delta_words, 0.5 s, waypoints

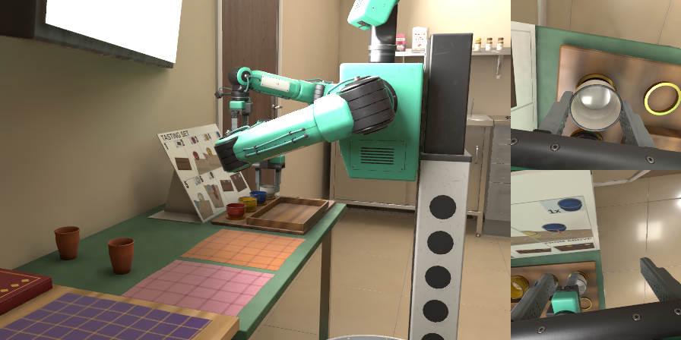R -54 190 1852, 0 100 0, 28 0 96, 110. L 48 371 1738, 1 100 0, 93 0 -37, 58. Base. Camera 423, 0 17 98, 100 -1 0

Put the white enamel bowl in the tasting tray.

R right 0 tipaway 0 L down 6 open 20
